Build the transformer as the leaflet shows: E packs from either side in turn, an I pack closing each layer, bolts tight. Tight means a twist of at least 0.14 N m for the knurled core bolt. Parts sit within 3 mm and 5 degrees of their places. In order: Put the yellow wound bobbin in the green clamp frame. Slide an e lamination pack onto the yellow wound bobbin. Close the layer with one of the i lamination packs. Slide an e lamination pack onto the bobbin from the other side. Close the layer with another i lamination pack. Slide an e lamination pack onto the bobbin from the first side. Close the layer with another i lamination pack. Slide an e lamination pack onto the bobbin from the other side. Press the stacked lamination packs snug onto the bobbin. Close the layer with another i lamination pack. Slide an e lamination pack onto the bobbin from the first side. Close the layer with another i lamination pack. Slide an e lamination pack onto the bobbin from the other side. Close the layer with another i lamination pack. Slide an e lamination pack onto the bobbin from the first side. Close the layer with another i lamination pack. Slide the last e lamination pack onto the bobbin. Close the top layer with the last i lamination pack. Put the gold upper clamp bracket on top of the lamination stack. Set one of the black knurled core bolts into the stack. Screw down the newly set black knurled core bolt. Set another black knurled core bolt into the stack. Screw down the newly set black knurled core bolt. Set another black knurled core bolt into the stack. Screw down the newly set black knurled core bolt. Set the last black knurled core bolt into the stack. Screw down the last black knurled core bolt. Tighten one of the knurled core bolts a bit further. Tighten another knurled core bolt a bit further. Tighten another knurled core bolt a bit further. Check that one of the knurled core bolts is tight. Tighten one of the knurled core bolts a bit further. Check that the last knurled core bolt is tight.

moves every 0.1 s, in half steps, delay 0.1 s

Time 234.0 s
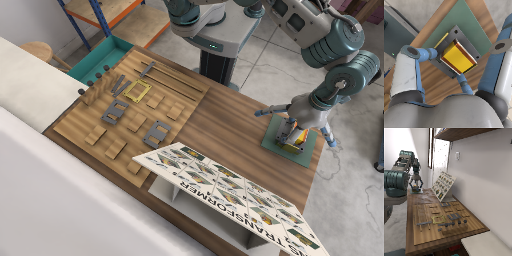C565 R584637315500600499452499412072t500454657i627500636m500545658r388500648e536553367

hold
hold
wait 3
R498498501
R488496507
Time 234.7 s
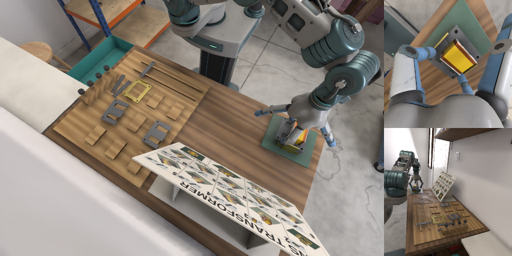C565 R584637315500600499452499412079t500451657i626500636m500549658r388500648e536553367

R476494515503500500500t500501500m500501500r498500499
R464496519i499500501r493500495
R459502523i498500502m500500499r491500493
R468510518r491500493
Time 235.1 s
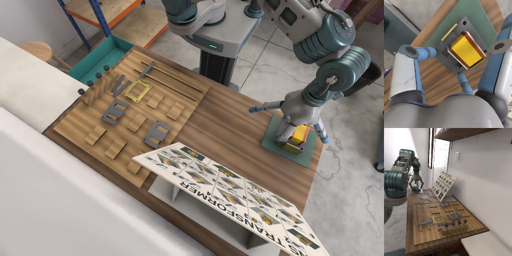C565 R578636318500600500452500412079t500451657i626500636m500549658r385500645e532550369

R482518509r494500495
R499518498r496500497
R514512491
R522504490r499500499
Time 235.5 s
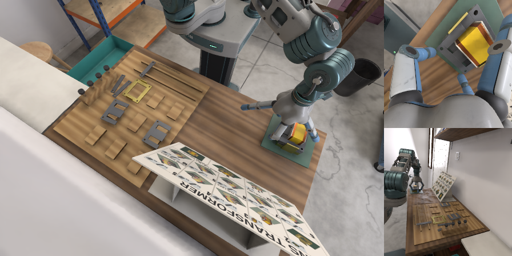C565 R576639319500600500452500412078t500451657i625500638m500549657r377500639e529549370

R524502488
R518500491
R511498494
R505498496
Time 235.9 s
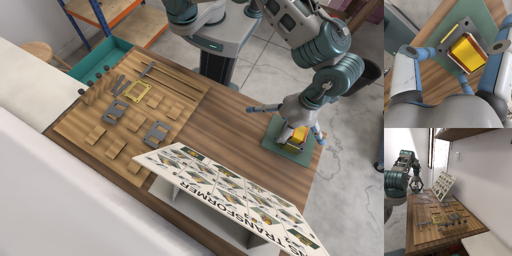C565 R580640317500600500452500412078t500451657i625500638m500549657r376500638e533552368

hold
hold
hold
R497496503t500497500m500502500
R494488502e491500508
